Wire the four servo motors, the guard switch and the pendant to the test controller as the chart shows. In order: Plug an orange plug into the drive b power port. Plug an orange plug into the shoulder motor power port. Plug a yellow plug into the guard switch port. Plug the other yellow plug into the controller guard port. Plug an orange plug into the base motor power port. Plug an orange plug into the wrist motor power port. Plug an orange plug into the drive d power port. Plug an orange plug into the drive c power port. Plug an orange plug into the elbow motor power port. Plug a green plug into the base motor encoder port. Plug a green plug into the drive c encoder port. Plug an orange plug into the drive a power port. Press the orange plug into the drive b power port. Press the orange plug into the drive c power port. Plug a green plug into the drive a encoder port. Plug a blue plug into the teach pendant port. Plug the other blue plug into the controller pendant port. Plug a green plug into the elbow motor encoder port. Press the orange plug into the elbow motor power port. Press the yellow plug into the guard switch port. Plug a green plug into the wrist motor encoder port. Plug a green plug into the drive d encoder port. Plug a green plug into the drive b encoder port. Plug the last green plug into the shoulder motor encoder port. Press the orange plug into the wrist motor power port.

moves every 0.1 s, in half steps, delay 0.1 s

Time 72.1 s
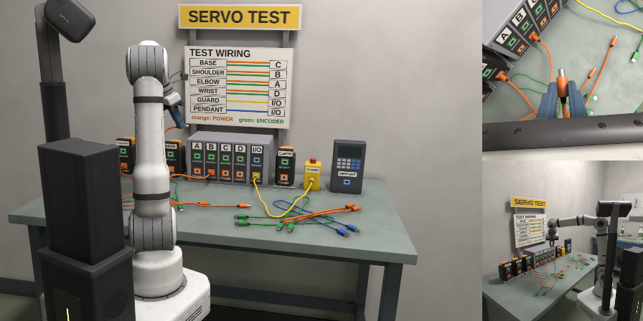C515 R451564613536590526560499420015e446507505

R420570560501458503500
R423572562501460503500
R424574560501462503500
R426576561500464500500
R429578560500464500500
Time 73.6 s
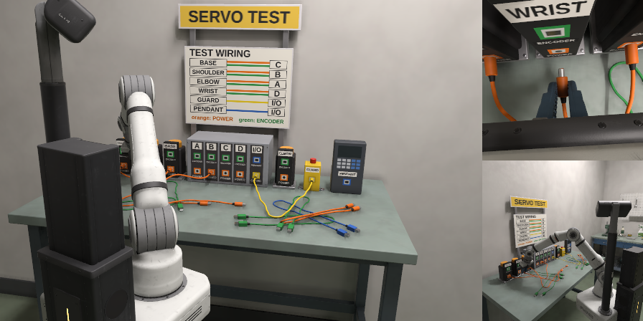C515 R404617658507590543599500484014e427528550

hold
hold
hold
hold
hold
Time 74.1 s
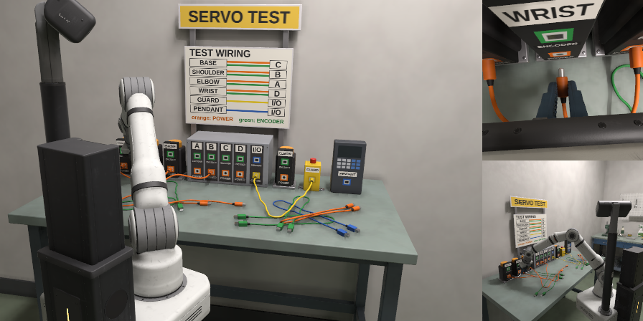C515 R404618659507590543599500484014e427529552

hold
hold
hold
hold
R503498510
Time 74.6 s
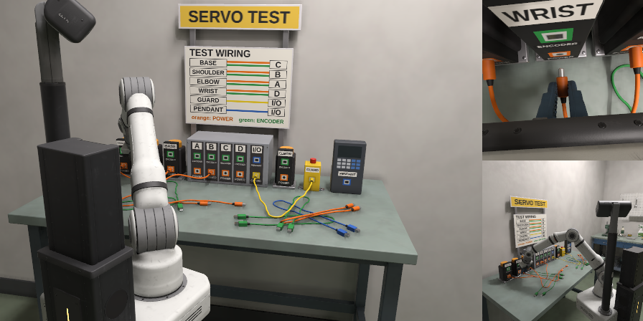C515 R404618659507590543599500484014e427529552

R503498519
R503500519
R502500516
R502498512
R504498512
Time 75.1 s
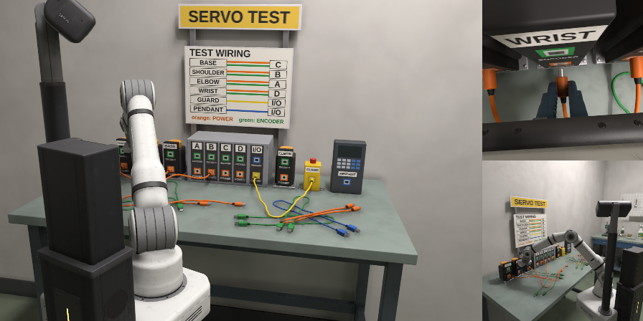C515 R405618663507590543599500484014e427531555

R503500514
R503500519
R504500523
R506498524
R505498519
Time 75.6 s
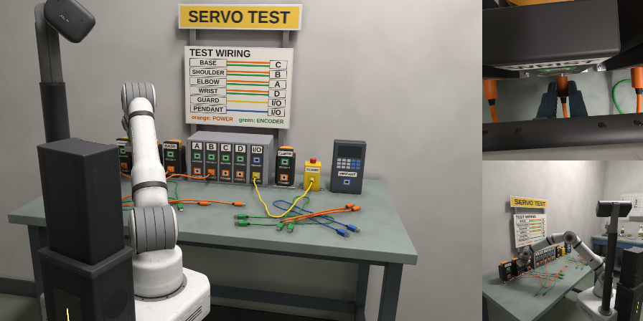C515 R405618666507591541599500484014e427533557

R503498514
R502498505
R500498500
R501498498
hold
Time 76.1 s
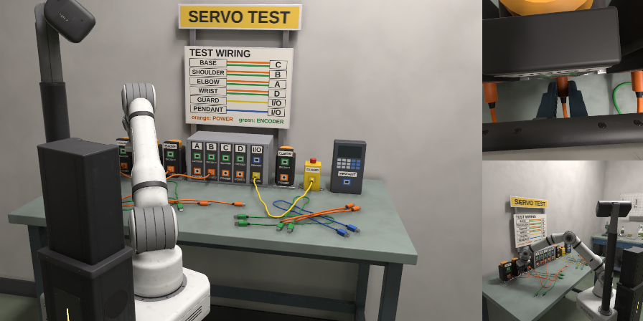C515 R405618667507590542599500484014e427534558

hold
R501498498500500500514
hold
hold
hold
hold
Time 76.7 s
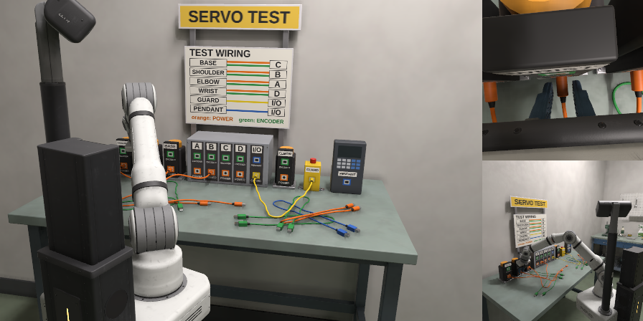C515 R405618667507590542599500484028e427534557

hold
R501496498
R505480487
R513462473
R536448452502510501500
R562450437500524500500
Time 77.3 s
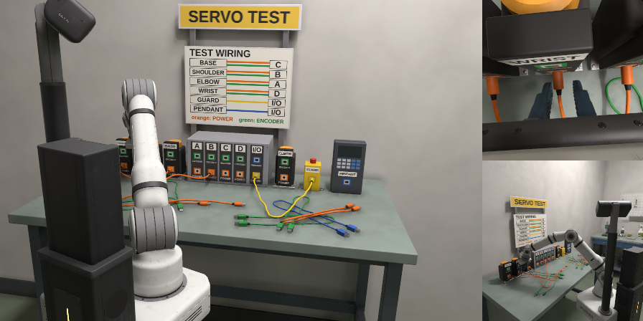C515 R407613663507590543599500484028e428531554

R583456421500538500500
R593464414500548500500
R602470414500556500500
R605476415499562497500
R609480417499566497500
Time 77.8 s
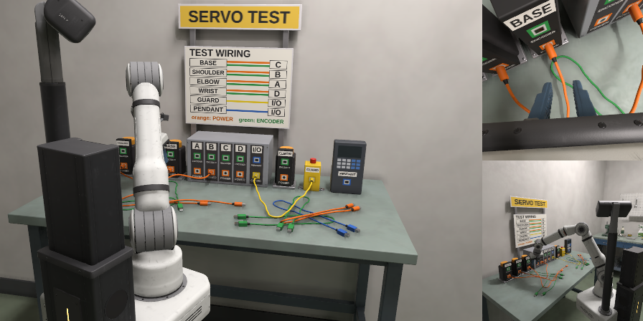C515 R434603640525590536582501443028e438516534

R608482419498570499500
R611484417498572499500
R609486417499572497500
R609488417499570497500
R608490419501566498500
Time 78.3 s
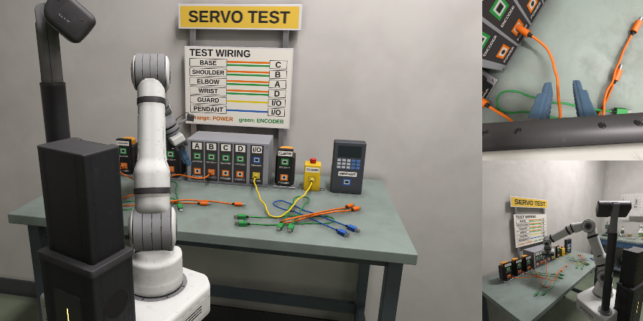C515 R459599620540590518540500408028e443512526

R609494421500560500500
R607500422498554499500
R597508429498544499500
R581518442499534497500
R560524459499520497500
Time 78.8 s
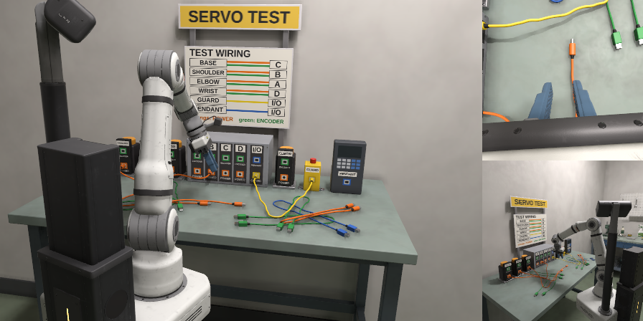C515 R488600599544590497492500400028e451509518

R538530476498510499500
R517522490
R506508496
hold
hold
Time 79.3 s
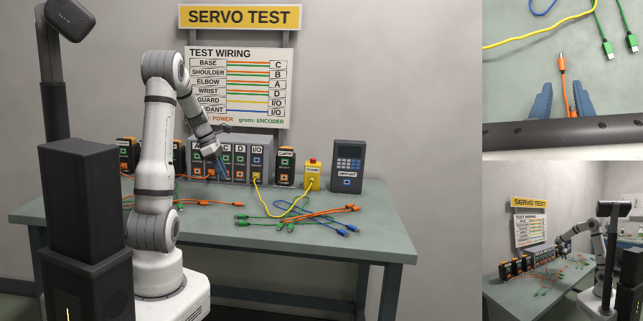C515 R493604595544590494488500401028e452509519

R517526500
R533552498
R538564496
R532558496500498500500
R526552493
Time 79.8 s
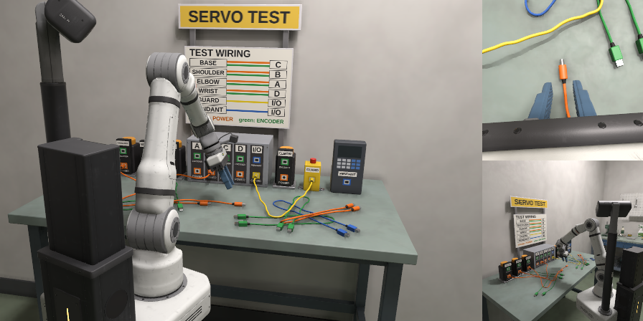C515 R499614595544590494488499401028e455511523

R524548494
R519542497
R514536497
R512530498
R507526499
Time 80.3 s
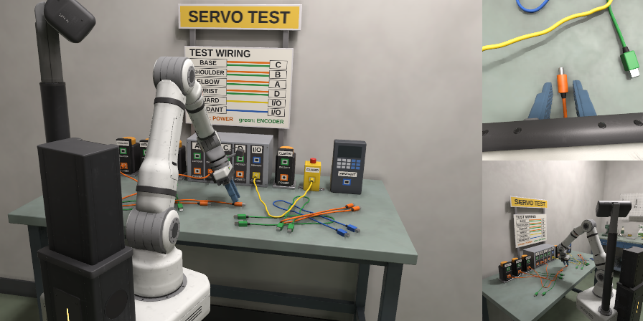C515 R504626594544590494488499401028e458514530

R503520499
R500514500
R500508500
R500502500
hold
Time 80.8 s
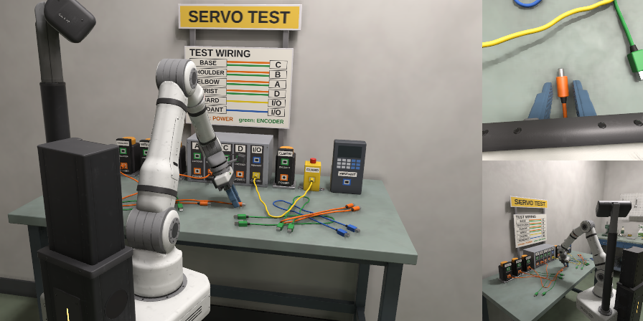C515 R505629594544590494488500401028e459515532

hold
hold
R500500500500500500472
hold
hold
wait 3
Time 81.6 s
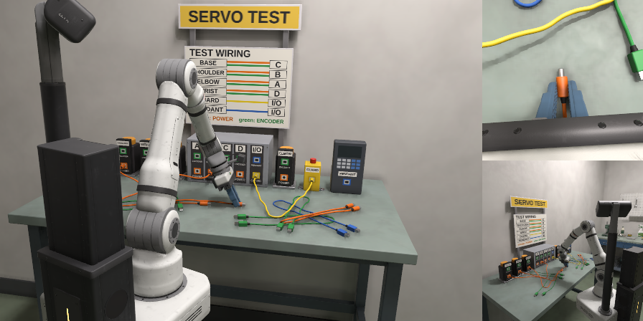C515 R505629594544590494488500401015e459515532

R500496500
R500484500
R500470500
R500454500
R500444500
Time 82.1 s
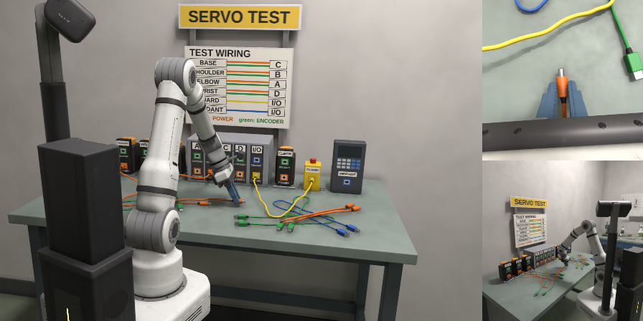C515 R505625594544590494488500401014e459514531

R500440500
R501446498
R500456500
R500466500
R500480500
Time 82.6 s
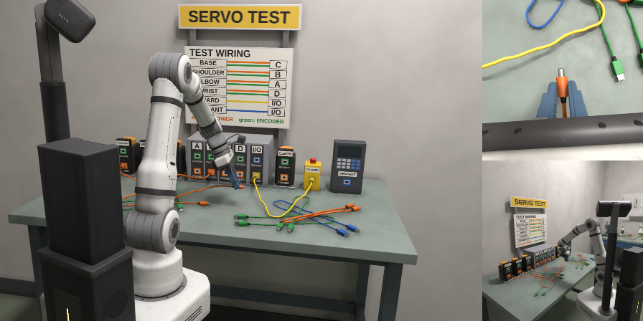C515 R505611594544590494488500401014e456511522

hold
hold
hold
R497484512500494500500
R498468527500484500500
R498462549500464500500
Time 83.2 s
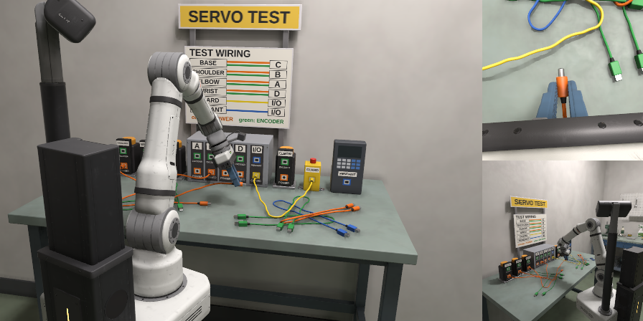C515 R504608596544590496491499400014e456510521

R497468568501444498500
R497482577503428499500
R497494577502420501500
R498506570500418500500
R497514566500420500500
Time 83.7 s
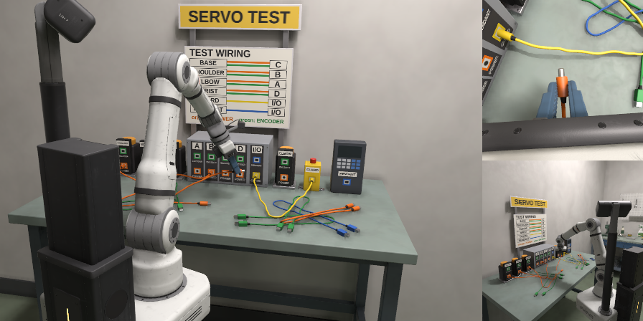C515 R503603612541589517539500408014e456511522

R499522562502422501500
R500528558502426501500
R500532554502432501500
R501536550500440500500
R503536546500448500500
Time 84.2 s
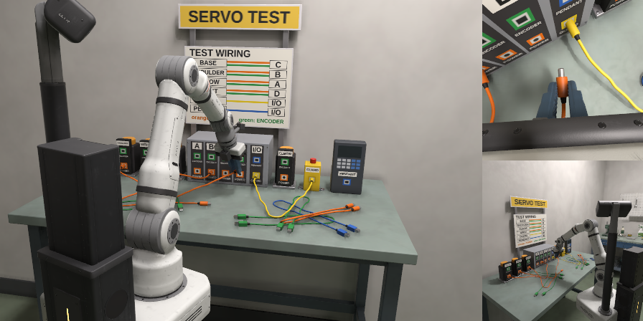C515 R502609631519589540590500457014e462514530

R504536545500456500500
R504534538502470501500
R504530532503484499500
R503518519501492498500
hold
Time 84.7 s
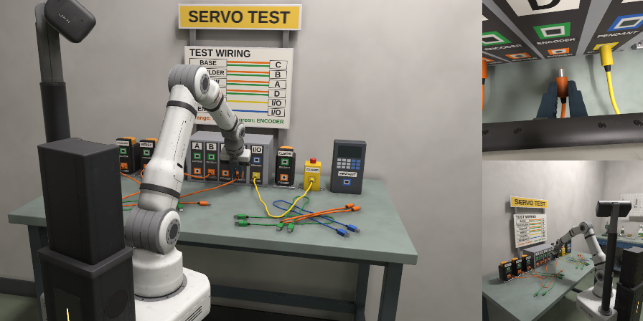C515 R502618641508589544599500483014e467519538

R500498500500500500500
hold
hold
R501500498
hold
hold
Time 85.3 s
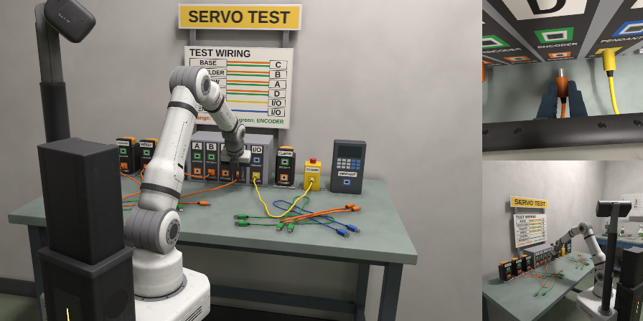C515 R502618642508589545599500484014e467520539

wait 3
R501498509
R502498516
R503500519
R503500514
R504498512
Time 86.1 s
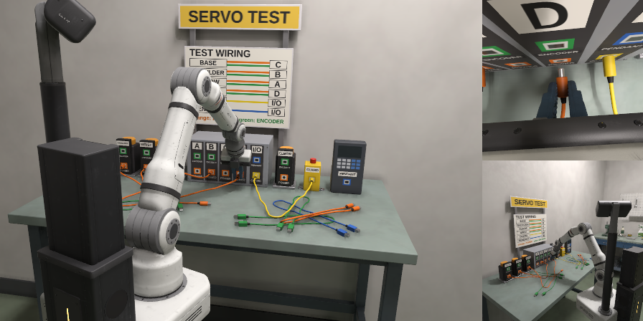C515 R503618644508589544599500484014e468521541

R503498514
R502500516
R502500516
R505498519
R506498524
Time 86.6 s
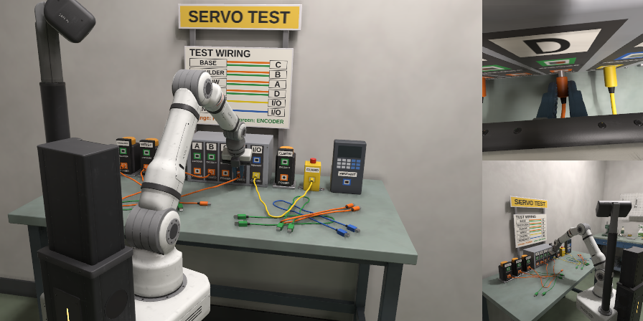C515 R503618647507589544599500484014e468523544

hold
hold
R501498503
R501498498
R500498496
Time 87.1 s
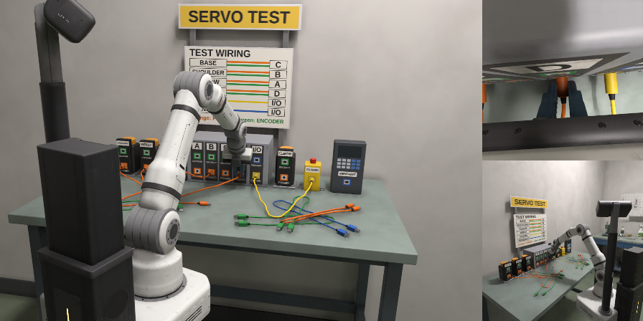C515 R504618649507590544599500484014e469524545

hold
hold
R500498496500500500515
R500498496500500500514
hold
hold
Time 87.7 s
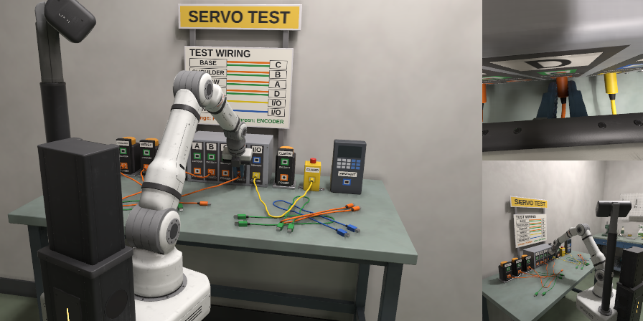C515 R504618649507589545599500484021e469523544

R500500500
hold
R499496497
R496482488
R488464476500502500500
